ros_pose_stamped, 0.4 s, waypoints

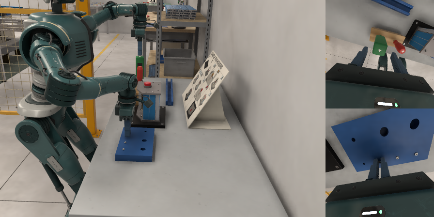R 342 -243 845, 0 0 -100, 1 -100 0, 8. L 345 277 1052, 0 0 -100, 9 -100 0, 66. Base. Camera 474 -1288 1390, 0 92 -39, 100 1 4
right_pose: {position: {x: 0.3421, y: -0.2426, z: 0.8446}, orientation: {x: 1.000, y: 0.004, z: 0.000, w: 0.001}}
right_gripper: {position: 0.0077}
left_pose: {position: {x: 0.3445, y: 0.2766, z: 1.0519}, orientation: {x: -0.999, y: -0.044, z: 0.000, w: 0.001}}
left_gripper: {position: 0.0660}
base: {forward: 0.0000, left: 0.0000, turn_left: 0.000}

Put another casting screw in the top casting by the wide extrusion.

right_pose: {position: {x: 0.3767, y: -0.1502, z: 0.9700}, orientation: {x: 1.000, y: 0.004, z: 0.000, w: 0.001}}
right_gripper: {position: 0.0000}
left_pose: {position: {x: 0.3446, y: 0.2767, z: 1.0519}, orientation: {x: -0.999, y: -0.044, z: 0.000, w: 0.001}}
base: {forward: 0.0001, left: -0.0001, turn_left: 0.000}
